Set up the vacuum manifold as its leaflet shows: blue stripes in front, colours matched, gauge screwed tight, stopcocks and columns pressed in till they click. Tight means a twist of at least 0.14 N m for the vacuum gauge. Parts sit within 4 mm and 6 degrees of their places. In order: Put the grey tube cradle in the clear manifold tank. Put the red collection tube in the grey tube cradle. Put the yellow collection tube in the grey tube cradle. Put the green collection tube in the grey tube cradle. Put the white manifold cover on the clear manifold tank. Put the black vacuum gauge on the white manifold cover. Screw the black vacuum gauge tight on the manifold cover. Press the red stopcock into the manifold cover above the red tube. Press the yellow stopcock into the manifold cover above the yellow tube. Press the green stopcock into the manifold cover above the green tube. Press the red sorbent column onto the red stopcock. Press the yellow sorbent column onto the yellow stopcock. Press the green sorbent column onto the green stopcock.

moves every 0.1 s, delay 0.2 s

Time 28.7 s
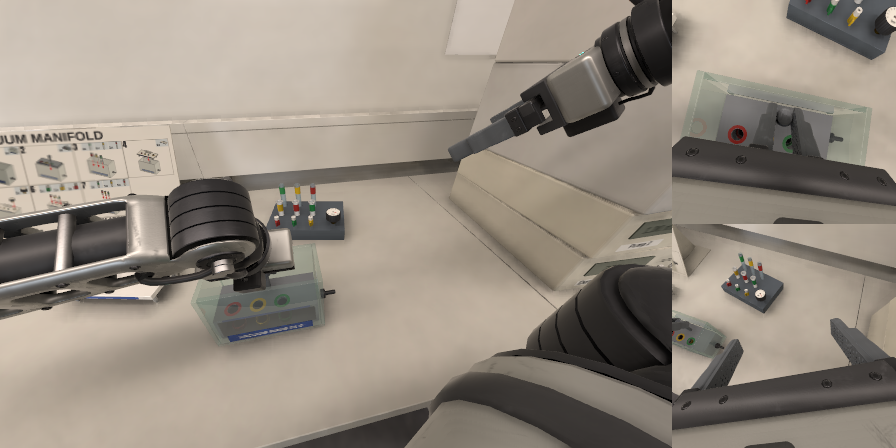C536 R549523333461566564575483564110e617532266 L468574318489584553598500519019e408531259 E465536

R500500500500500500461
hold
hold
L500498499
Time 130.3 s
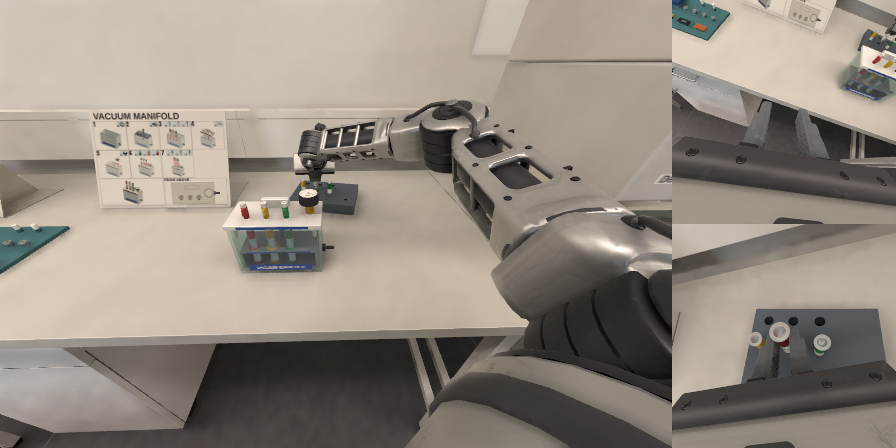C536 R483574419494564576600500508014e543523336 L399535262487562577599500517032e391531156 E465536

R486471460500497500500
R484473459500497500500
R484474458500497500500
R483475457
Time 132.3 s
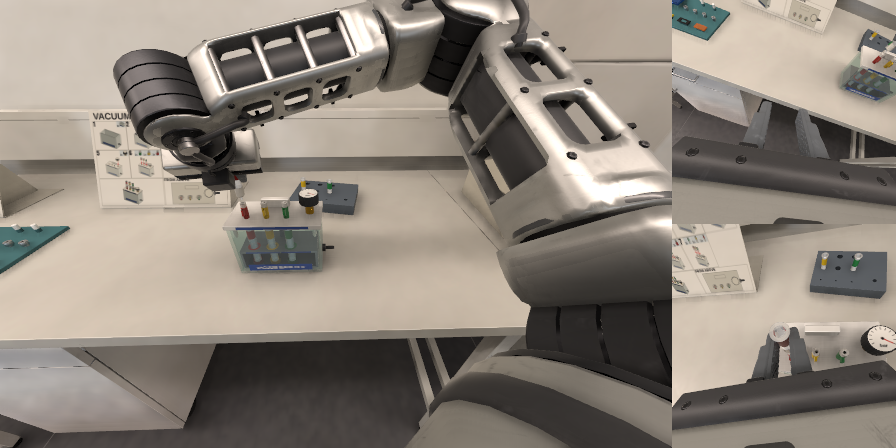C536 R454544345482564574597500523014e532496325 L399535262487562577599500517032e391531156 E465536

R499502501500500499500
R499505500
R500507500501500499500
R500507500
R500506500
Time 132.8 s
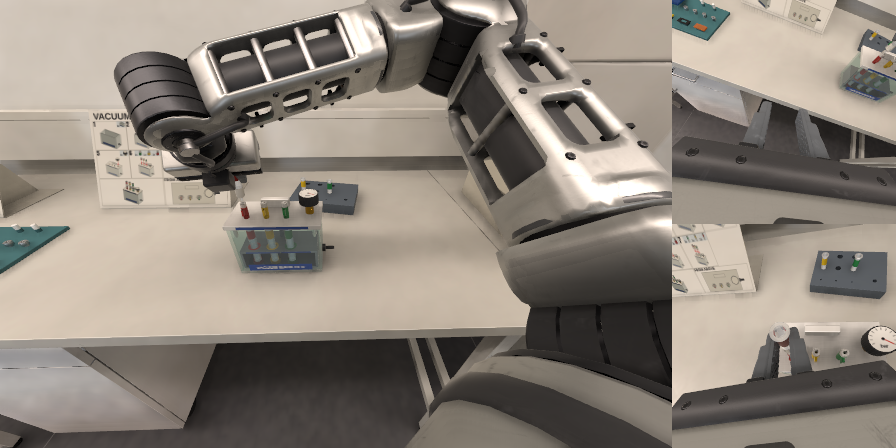C536 R454544346483565574597499523014e532496325 L399535262487562578599500517032e391531156 E465536

R500507500
R500505501
hold
R500504501
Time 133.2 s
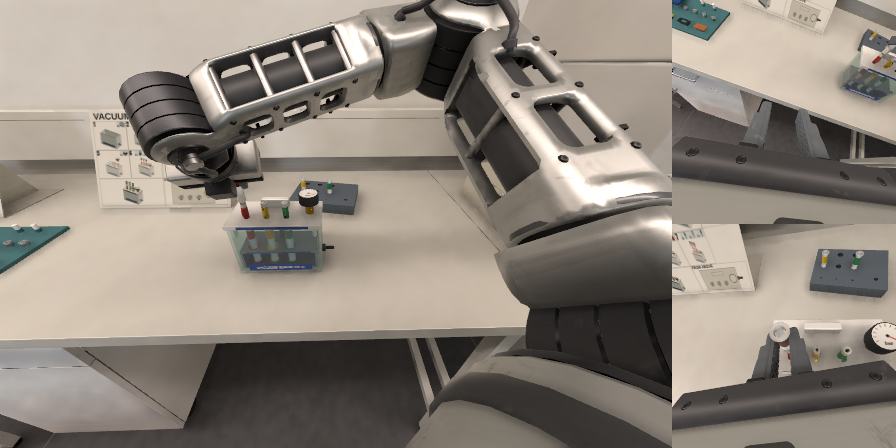C536 R454547345483564575597499523014e531497326 L399535262487562578599500517032e391531156 E465536

R500505501
R500506501
hold
hold
R500501501500500500500
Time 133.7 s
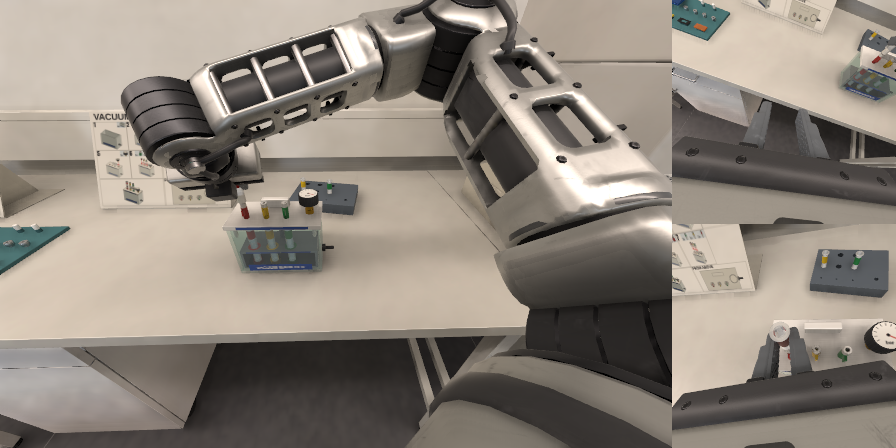C536 R454547346483563575597499523014e531497326 L399535262487562578599500517032e391531156 E465536

hold
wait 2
R500500500
hold
hold
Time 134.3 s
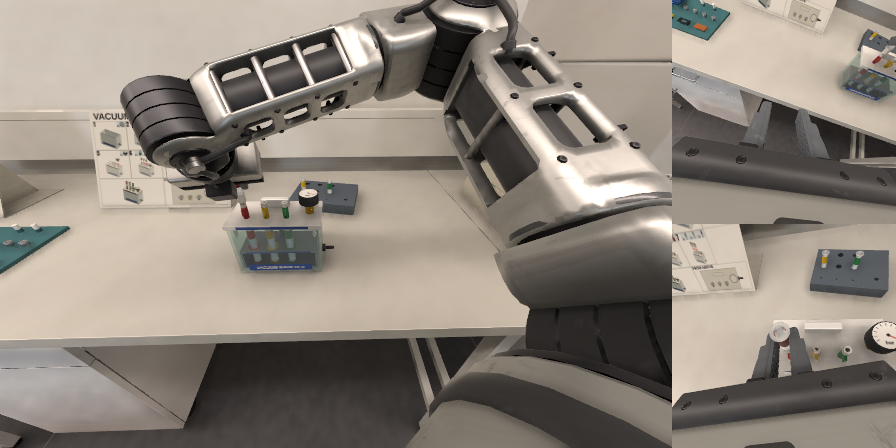C536 R454547345483563575597499523014e531497326 L399535262487562578599500517032e391531156 E465536

hold
R500500500500500500514
hold
hold
hold
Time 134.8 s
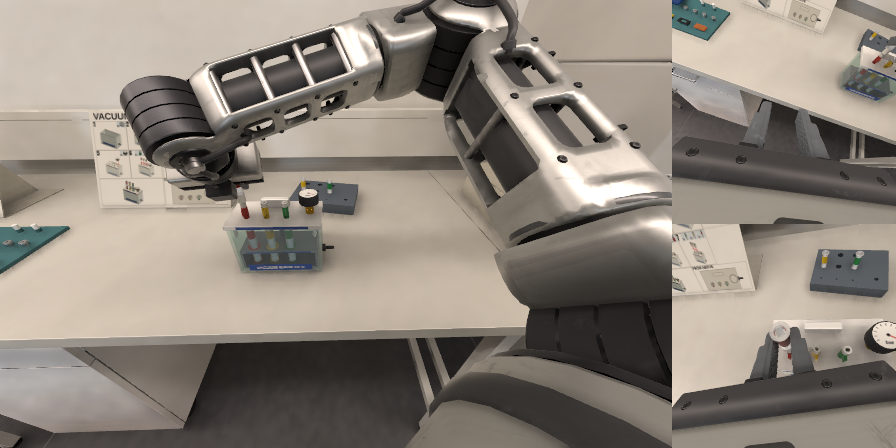C536 R454547345483563575597499523028e531497326 L399535262487562578599500517032e391531156 E465536

R500499499
R502496492499500500500
R507492485
R517490486498499499500
R526492495498497499500
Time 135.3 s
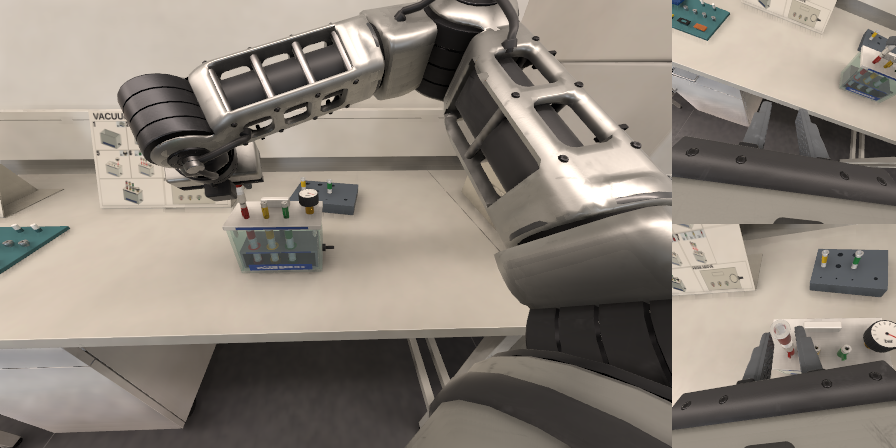C536 R454546344483564575597499523028e531496325 L399535262487562577599500517032e391531156 E465536

R530501515497496499500
R527510535497497500500
R520515547498498500500e536518508
R514516550499498500505
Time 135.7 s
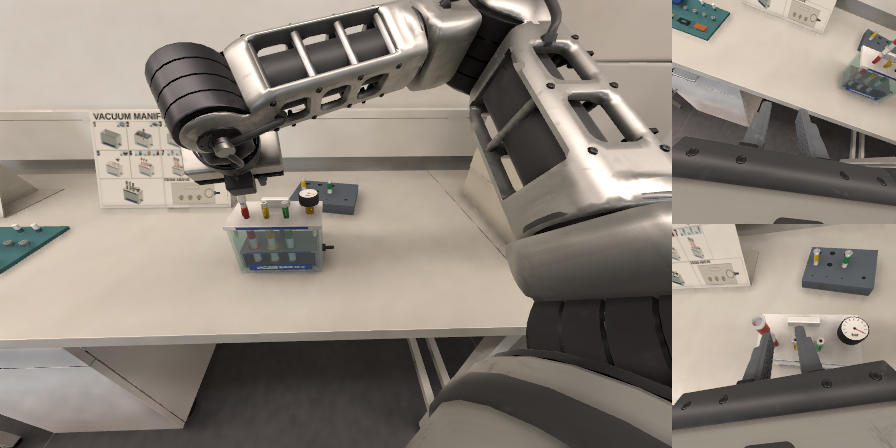C536 R464544343481566572596499527028e542496327 L399535262487562578599500517032e391531156 E465536

R511517550
R509520550499499499497
R507522550
R506523549500499500500
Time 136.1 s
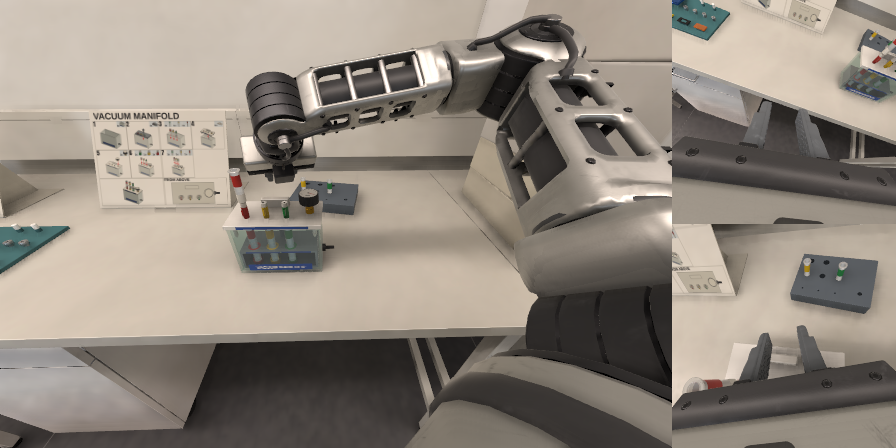C536 R471551364479568570596500529033e555505330 L399535262487562578599500517032e391531156 E465536

R505525548500499500500e500515505
R505527547499498500500e496513505
R503527547
R503528546
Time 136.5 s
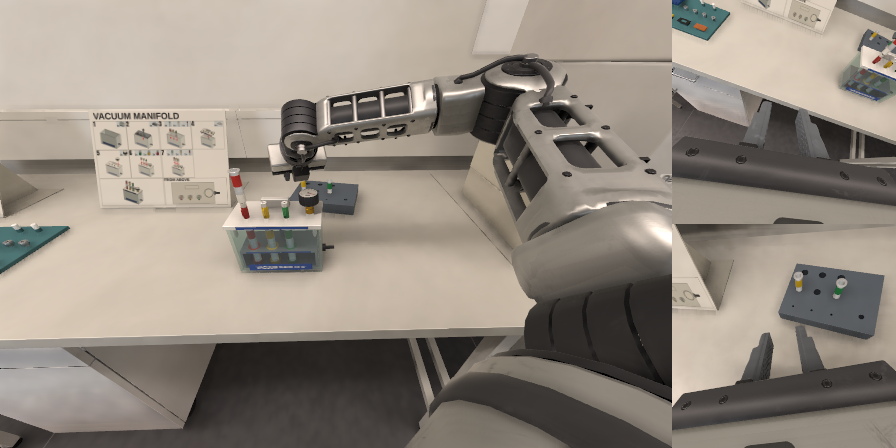C536 R475561385478569569595499531030e556512332 L399535262487562578599500517032e391531156 E465536

R502528544499499500500
R501525540499498500500
R499520531
R497514520
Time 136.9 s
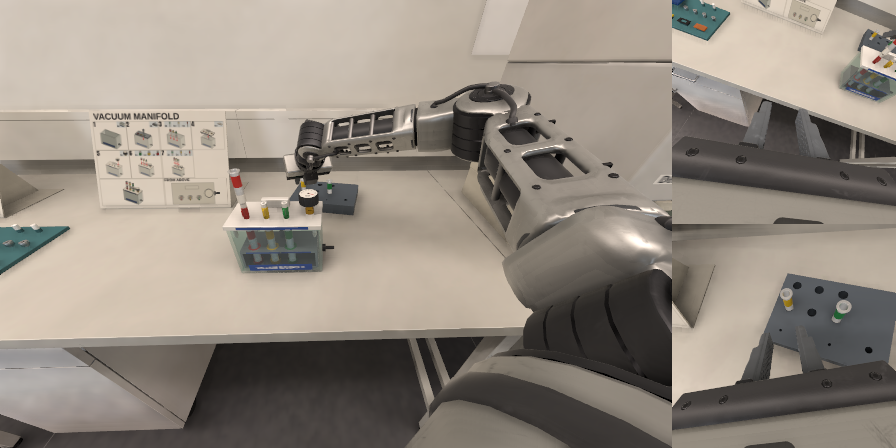C536 R476573405478570567595499532030e552519335 L399536262487562577599500517032e391531156 E465536

R497507509
hold
hold
hold
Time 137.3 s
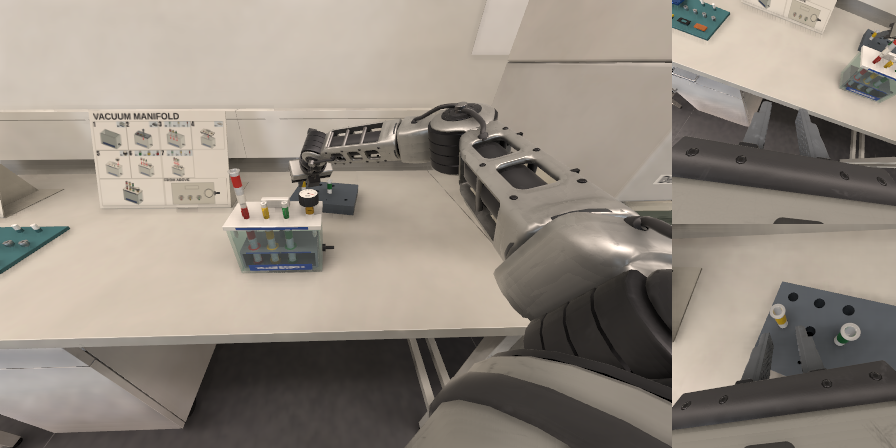C536 R476580414476570567594499534030e546524336 L399536262487562577599500517032e391531156 E465536

R497504507501500501500
R494508514
R492512516
R493512515
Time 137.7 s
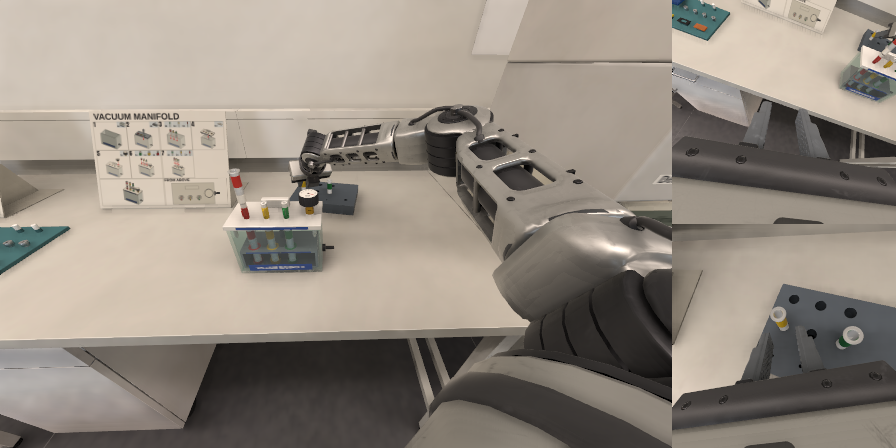C536 R475581416476570568594500534030e545525336 L399535262487562578599500517032e391531156 E465536

R495513513
R496511511
R498506507
hold
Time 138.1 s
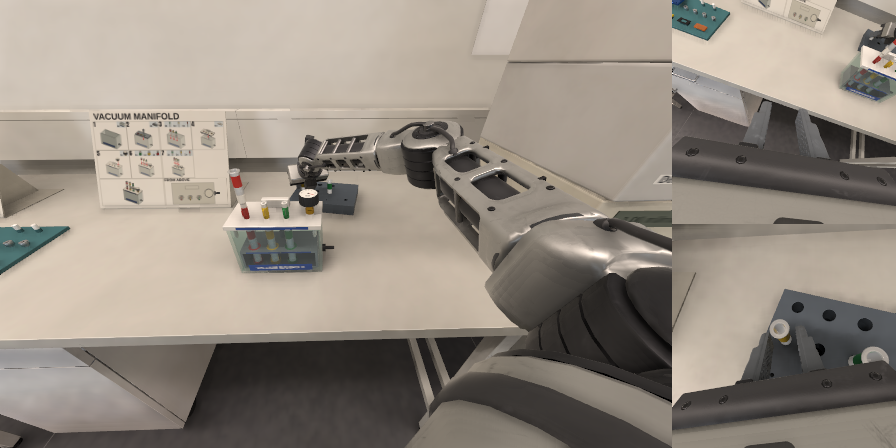C536 R473586422476570568594500534030e537530337 L399535262487562577599500517032e391531156 E465536

R500500500
R500500500500500500470
hold
hold
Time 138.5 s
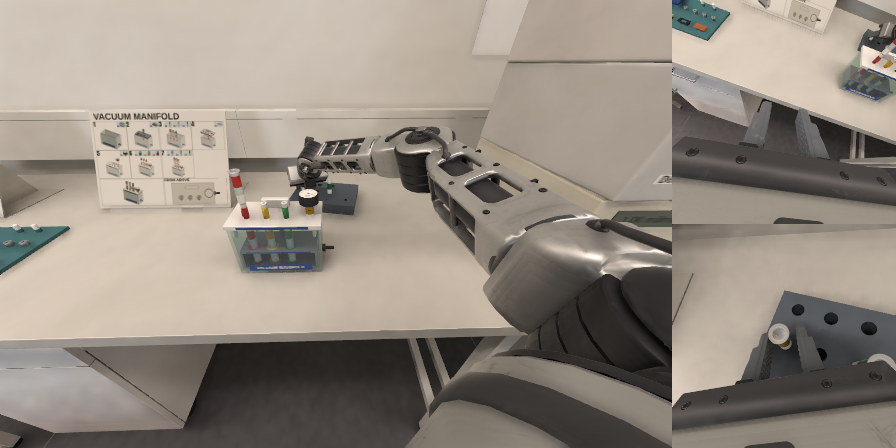C536 R473587424476570568594500534027e535532336 L399535262487562578599500517032e391531156 E465536

R500501500
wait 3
R500491500
R500481500
R500471498
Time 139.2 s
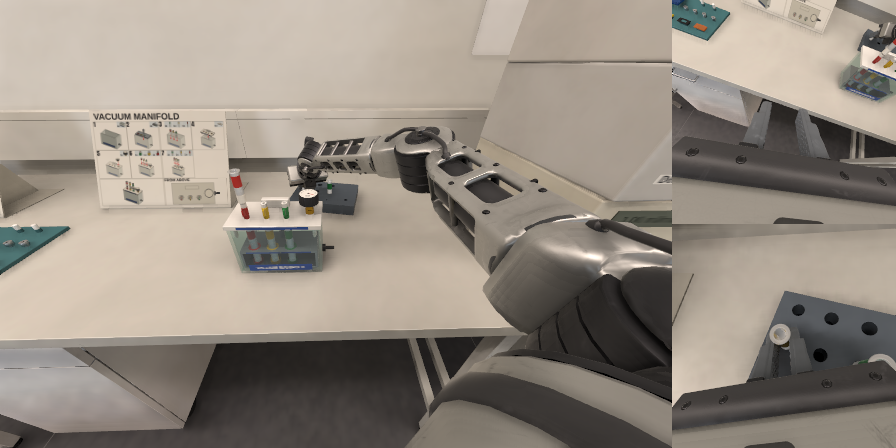C536 R472587424476570568594500534014e535532336 L399536262487562578599500517032e391531156 E465536

R500468494
R499468482500499500500e517476498
R498470470500497500500e524474497
R498471462500497500500
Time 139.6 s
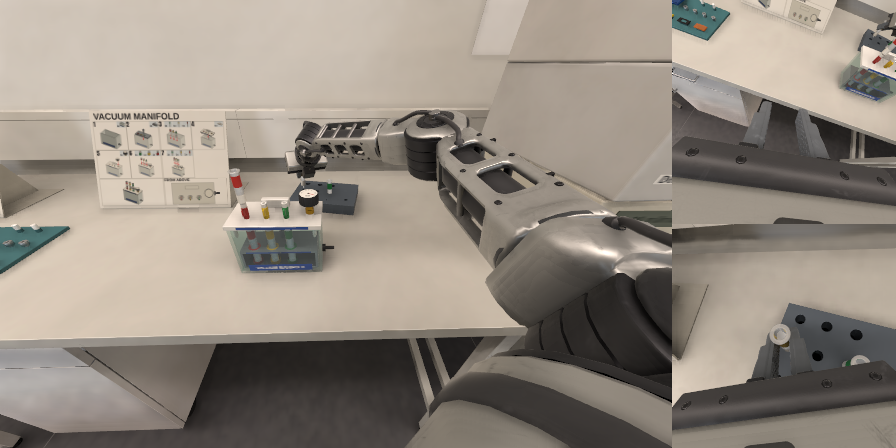C536 R472575422476569568594500534014e538527336 L399536262487562577599500517032e391531156 E465536

R498471459500497500500
R497472457499496500500
R496474457499496500500
R495475456500497500500
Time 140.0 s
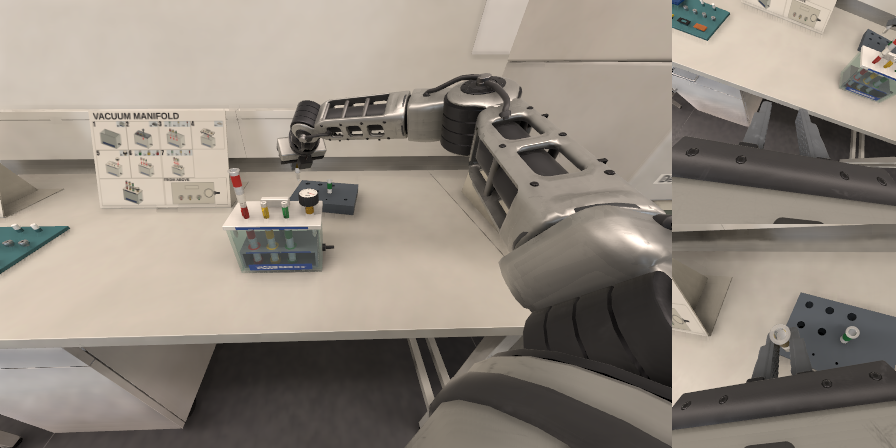C536 R471562405472569567592500538014e548516334 L399535262487562578599500517032e391531156 E465536

R495476455500497500500
R495477454499497500500e509484493
R495479454499497500500e506484493
R494482453500497499500e503485493
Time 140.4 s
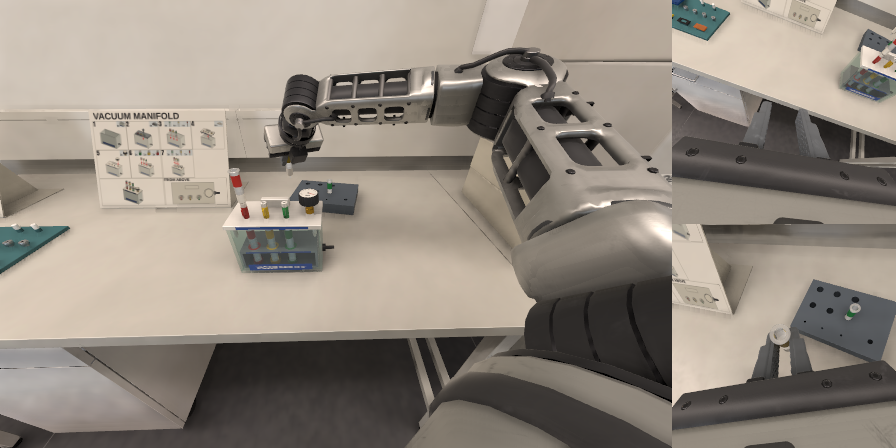C536 R469551386469569565590500543014e556510332 L399535262487562578599500517032e391531156 E465536

R493484452500497499500e500486494
R493486451499497500500e498486494
R494489451499497500500
R494493454500497500500
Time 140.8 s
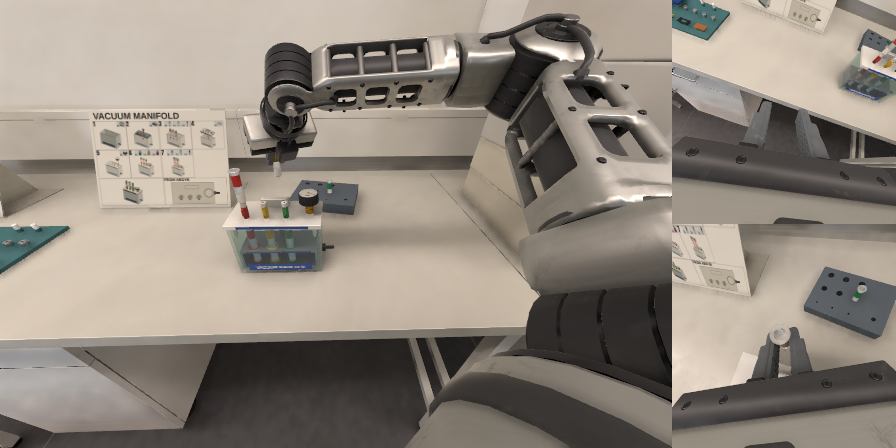C536 R467543366466569564588500547014e558504329 L399535262487562578599500517032e391531156 E465536

R494497460500498500500
R496505474
R498511487499499500500
R499509496
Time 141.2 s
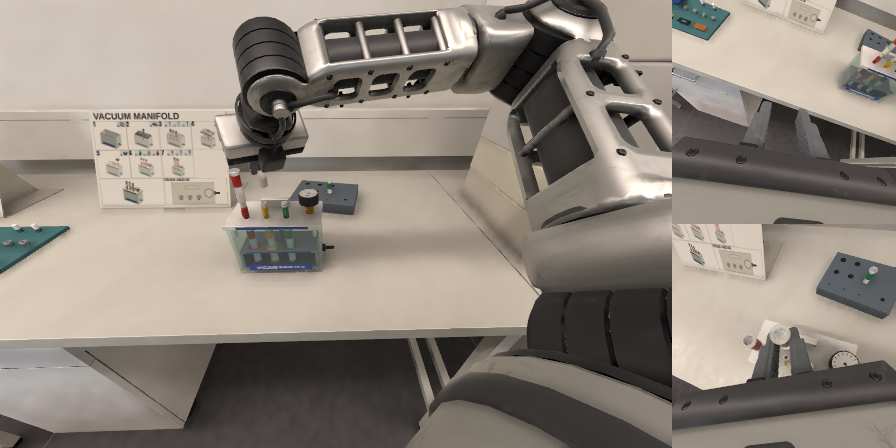C536 R464541347464569563587500550014e555499327 L399535262487562577599500517032e391531156 E465536

hold
hold
hold
R500502501501500499500
R500505501
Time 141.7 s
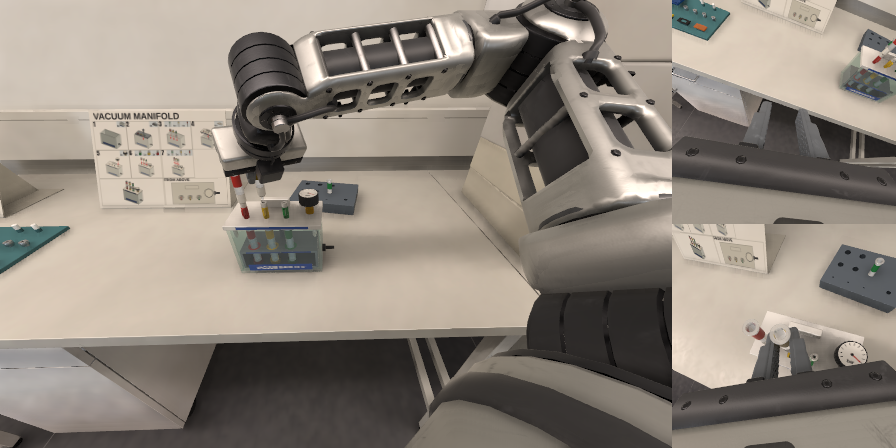C536 R464543345463569562586500550014e554499327 L399535262487562578599500517032e391531156 E465536

R500506500501500499500
R500506500
R500506500
R500506500
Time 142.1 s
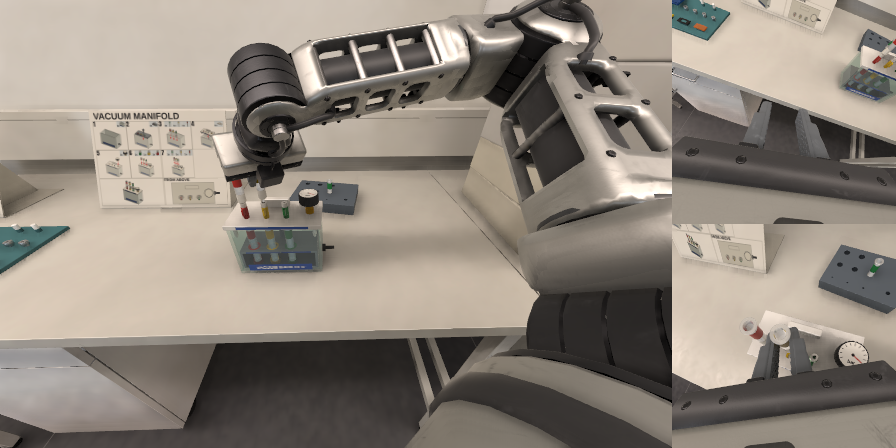C536 R464545346464569563586499550014e554499328 L399535262487562577599500517032e391531156 E465536

R500506501
R500503501
R500503501
R500504501
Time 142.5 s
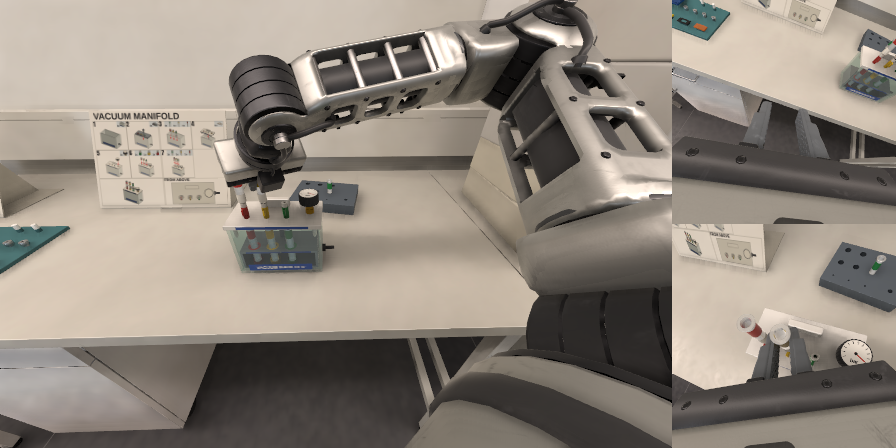C536 R464547345464569563586499550014e553500328 L399535262487562578599500517032e391531156 E465536

R500504501
R500505501
hold
hold
R500501501500500500500
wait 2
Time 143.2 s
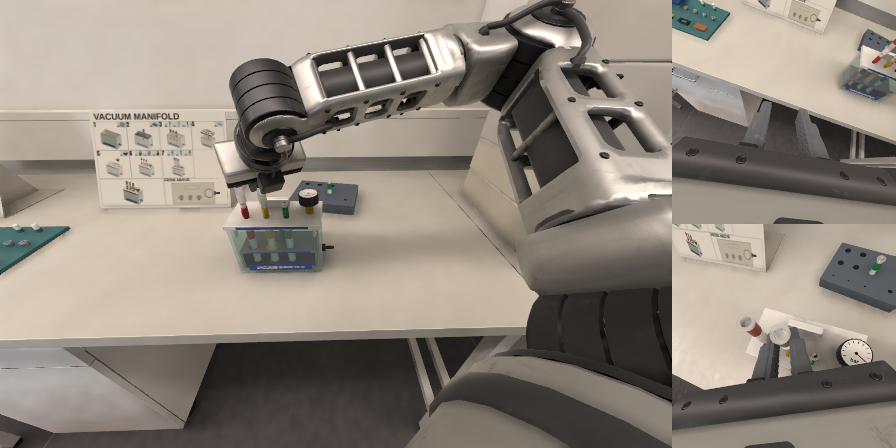C536 R464547345464569563586499550014e553500328 L399535262487562578599500517032e391531156 E465536

hold
R500500500
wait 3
R500500500500500500515
R500500500500500500513
hold
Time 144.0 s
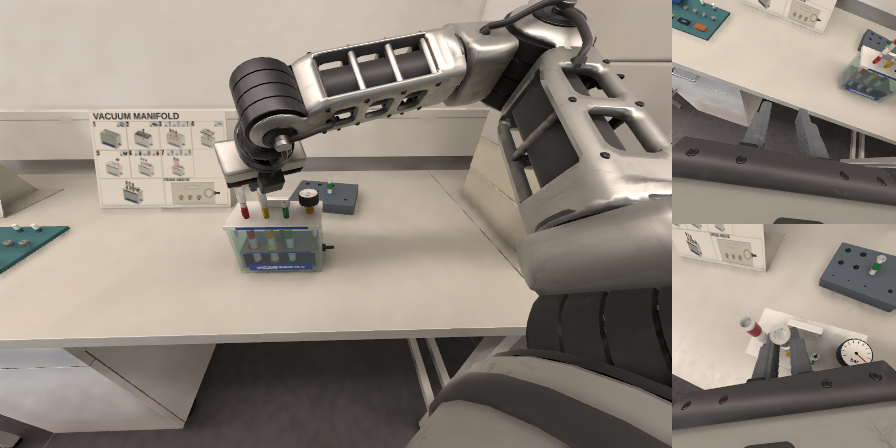C536 R464547345464569563586499550014e553500328 L399535262487562578599500517032e391531156 E465536

hold
R501499499
R504495493
R509490489499501499500
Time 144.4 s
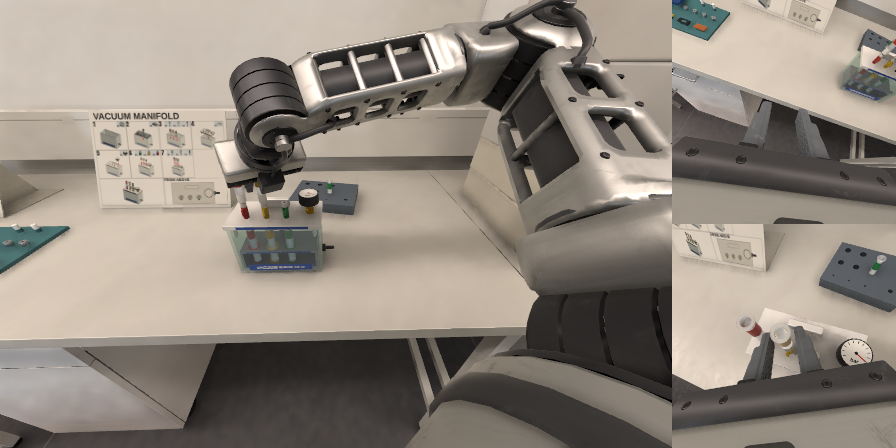C536 R464547345464569563586499550027e553500328 L399535262487562578599500517032e391531156 E465536

R518484490499503499500
R526484497498505499500
R530494517497506499500
R528505536497506499500
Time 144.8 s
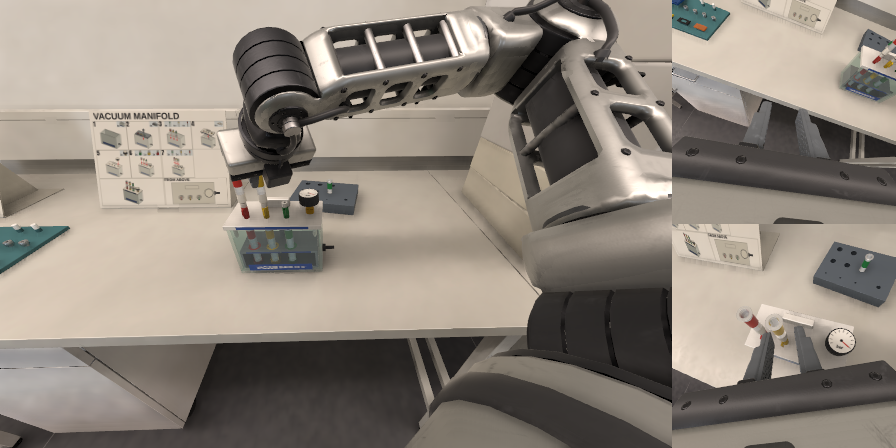C536 R470542342466570563588499548027e556499327 L399535262487562578599500517032e391531156 E465536

R524513546498505499500e524518501
R520517548499503499503e520516500
R517518547
R516520547
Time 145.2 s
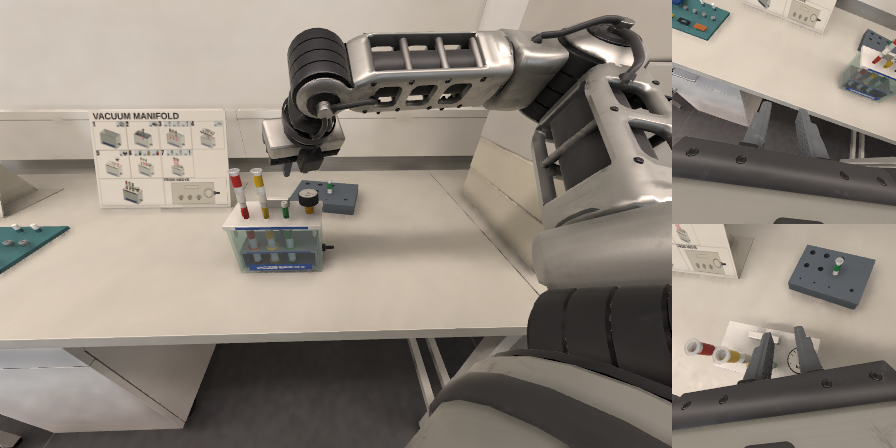C536 R481545357472573563591499541027e567504326 L399535262487562578599500517032e391531156 E465536

R516521547500501500500
R515523547
R514525545500502500500
R514527544500503500500
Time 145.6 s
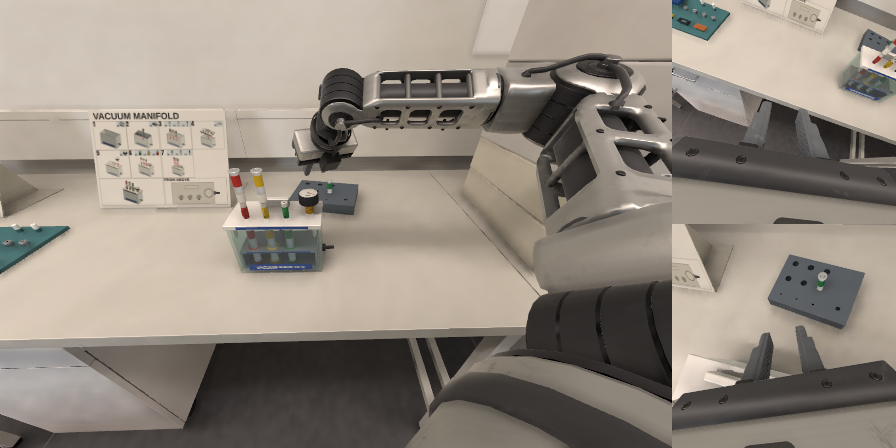C536 R488553377473573563592499540030e573512327 L399535262487562578599500517032e391531156 E465536

R514529543499503500500e494509505
R513530542499503500500e491508506
R512530540499503500500e488509507
R510529536e487510507
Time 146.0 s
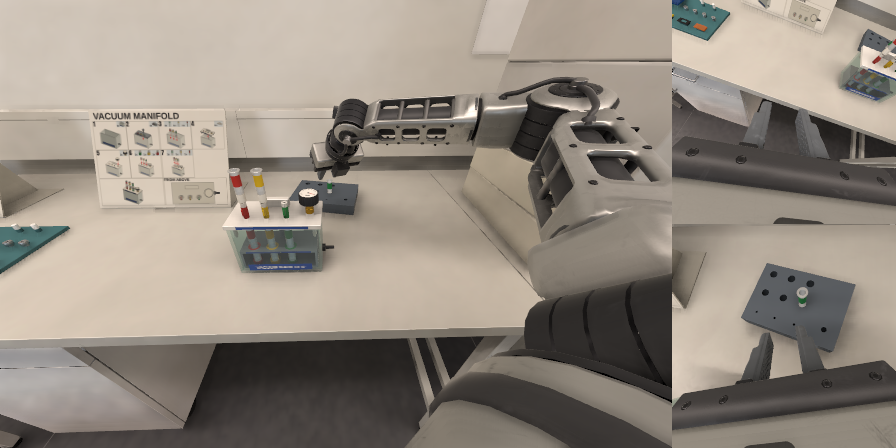C536 R494566396476574563593499536030e572517329 L399535262487562578599500517032e391531156 E465536

R506523527500501500500
R500515517
R498507508
hold
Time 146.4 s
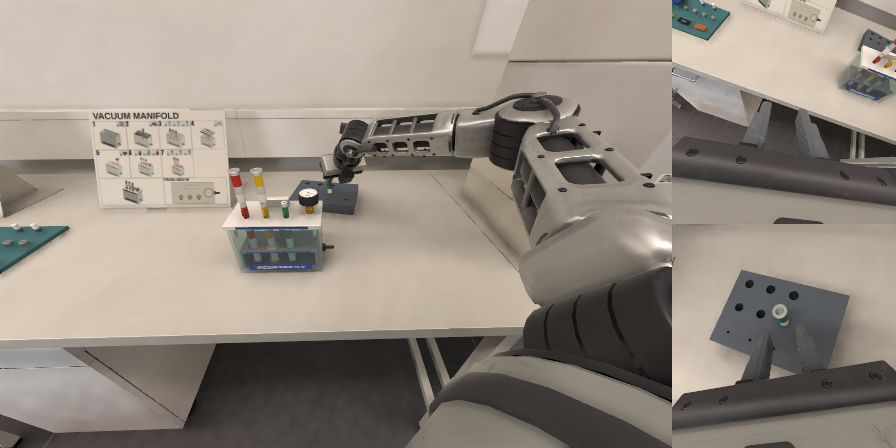C536 R498577410478575563594499534030e567521332 L399535262487562577599500517032e391531156 E465536

hold
hold
hold
R497506506500501501500
R494511512
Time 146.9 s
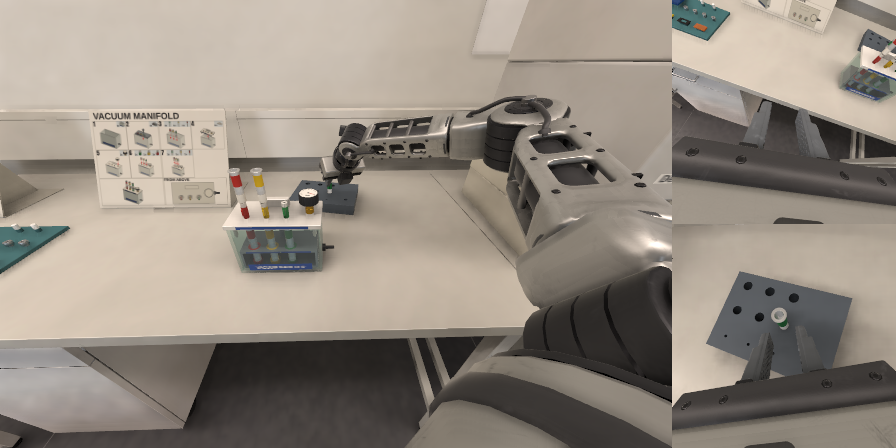C536 R498578411478575563594499534030e565522332 L399535262487562578599500517032e391531156 E465536

R493515514
R494515514
R496514512
R497512510
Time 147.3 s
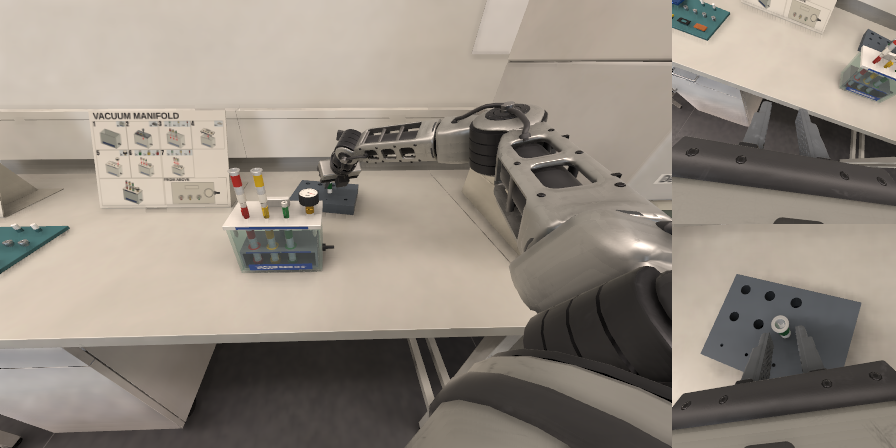C536 R496583416478575563594500533030e561524334 L399535262487562577599500517032e391531156 E465536

R498507506
hold
hold
R500499500501500500470
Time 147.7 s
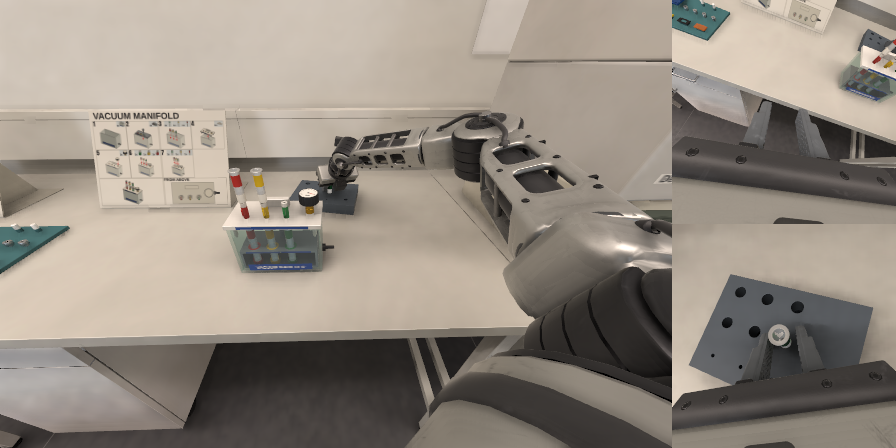C536 R495587419478575563594500533030e556527335 L399535262487562577599500517032e391531156 E465536

R500500500
hold
hold
hold
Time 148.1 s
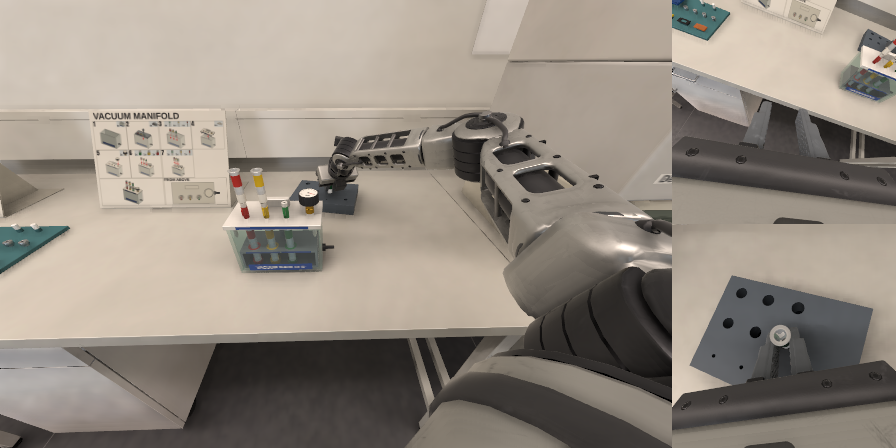C536 R495587419478574564594500533014e556527335 L399535262487562578599500517032e391531156 E465536

hold
R500490500
R500478500
R499468497
R498466491499499500500
R494466478499498500500e513482494
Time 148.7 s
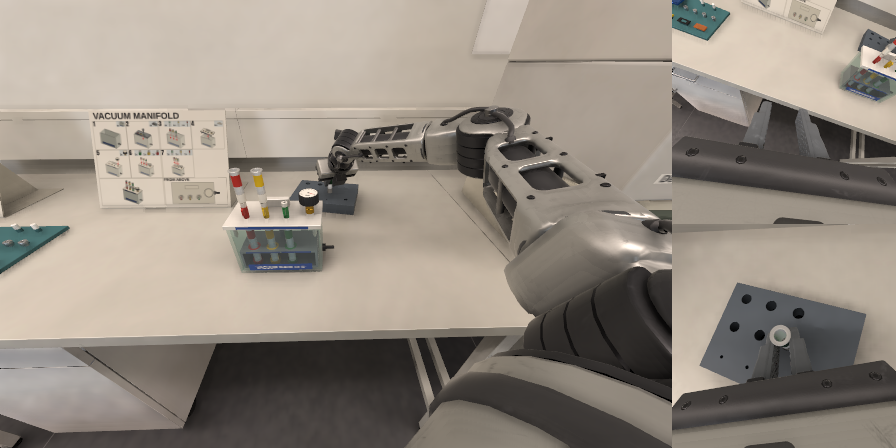C536 R495581419478574564594500533014e557525335 L399535262487562577599500517032e391531156 E465536

R490466466500497500500e515480493
R487467459500497500500
R487469457500496500500
R487471455500496500500
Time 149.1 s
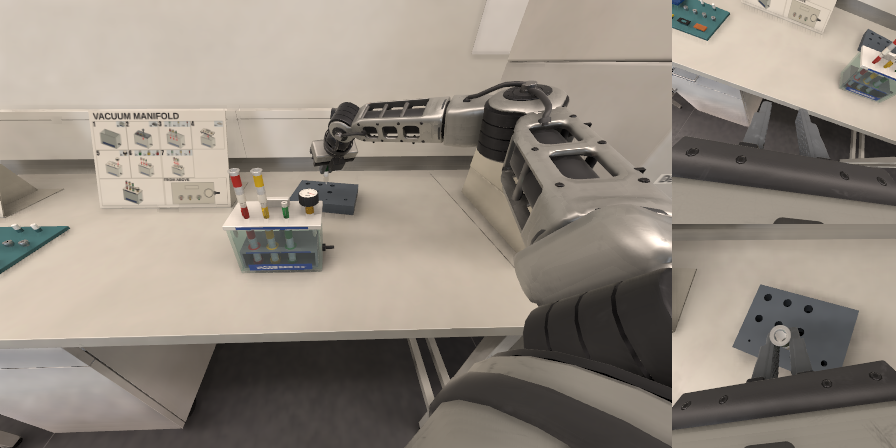C536 R491566408476574563593500536014e562518333 L399535262487562578599500517032e391531156 E465536

R487472454500497500500
R486474453500497500500
R485475452499497500500e503485494
R486478450499497500500e500484494
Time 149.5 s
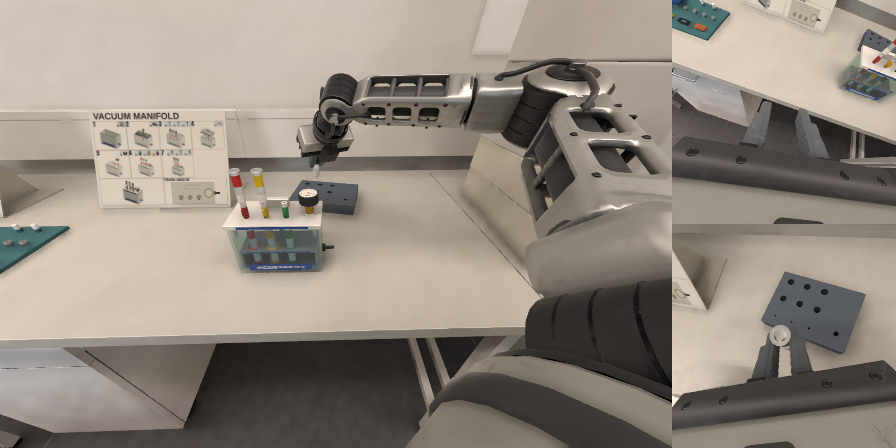C536 R486553389472573562591500541014e568513329 L399535262487562577599500517032e391531156 E465536

R486480449500497500500e497485495
R486484449500497500500e494486496
R486487449e490484496
R486491450499498499500e488484497
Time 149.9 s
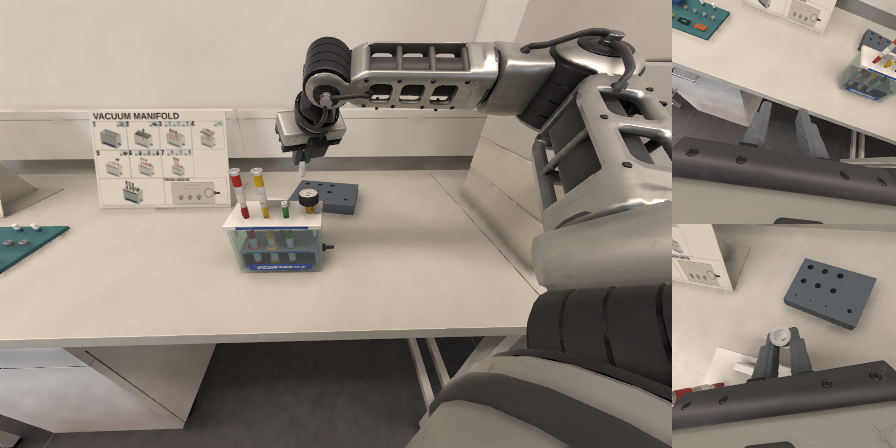C536 R480544368469573561589500545014e569507327 L399535262487562577599500517032e391531156 E465536

R488495455499498499500e487485497
R492504470
R496512485
R498510495
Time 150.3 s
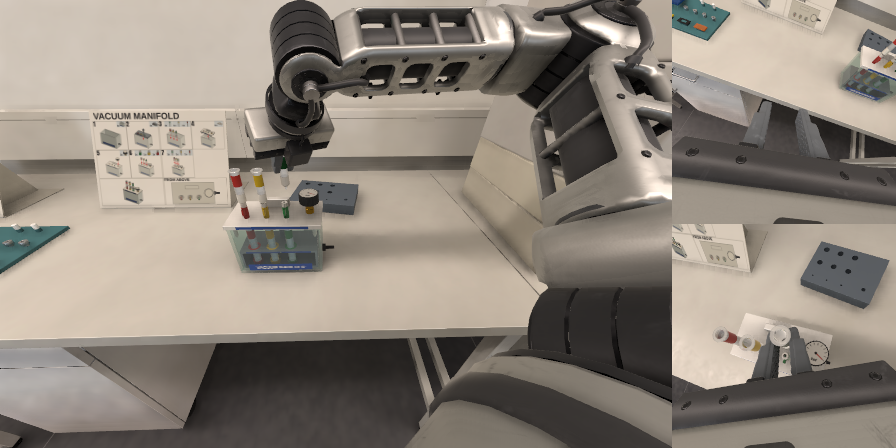C536 R474540348468574560588500547014e564500325 L399535262487562578599500517032e391531156 E465536

R499504499
hold
hold
hold
R501503500
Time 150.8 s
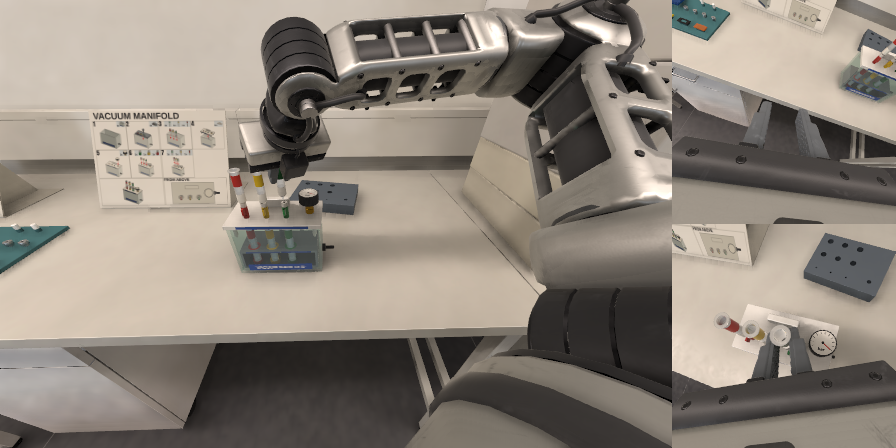C536 R474543345468574559588500547014e562500326 L399535262487562578599500517032e391531156 E465536

R502506500
R501507500
R500506500
R500505500
R500506500
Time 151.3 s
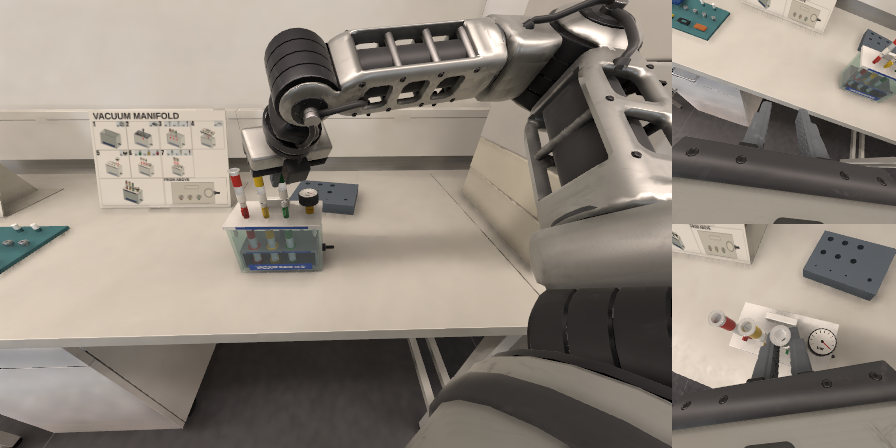C536 R474545345468574559588500547014e562501326 L399535262487562578599500517032e391531156 E465536

R500506500
R500506500
hold
R500506501499500499500
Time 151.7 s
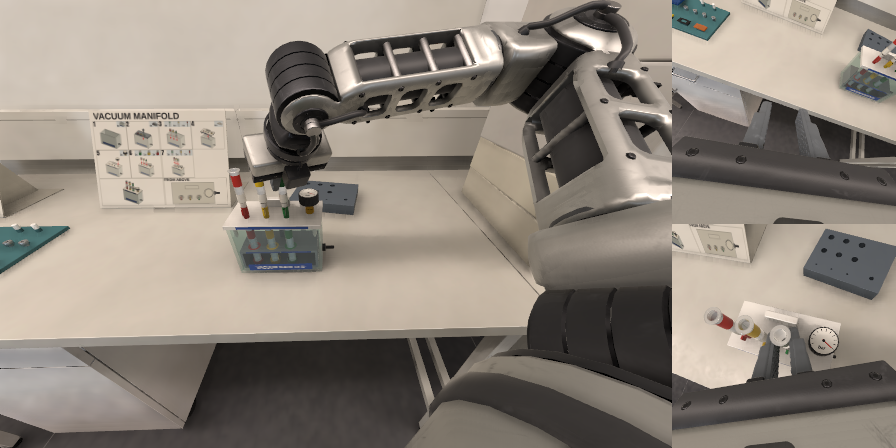C536 R474547345468574560588500547014e562501327 L399535262487562578599500517032e391531156 E465536

hold
R500507500
hold
hold
R500501501500500500515
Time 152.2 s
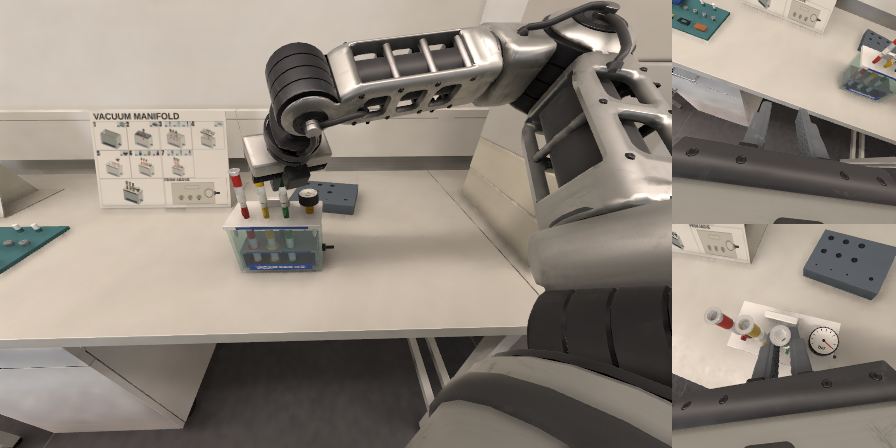C536 R474547346468573560588500547014e562502327 L399535262487562578599500517032e391531156 E465536

R500501501500500500513
hold
hold
R501497497499500499500
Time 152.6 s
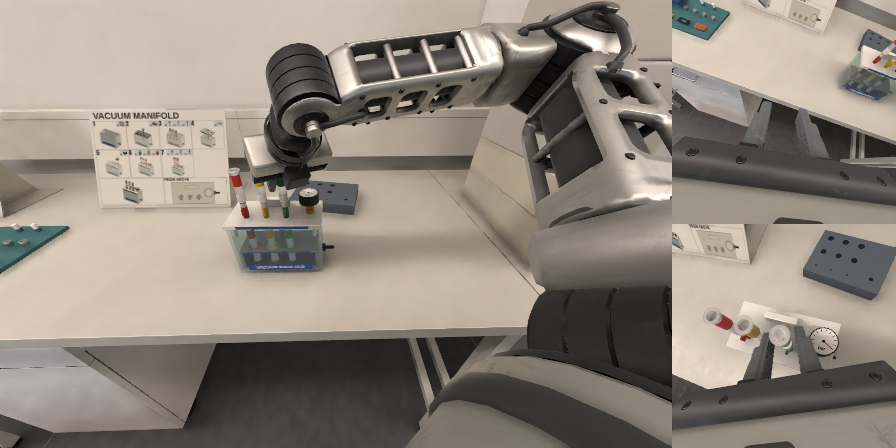C536 R474547345468573560588500547027e562502327 L399535262487562577599500517032e391531156 E465536

R504495492
R507489488
R511482486
R516476487
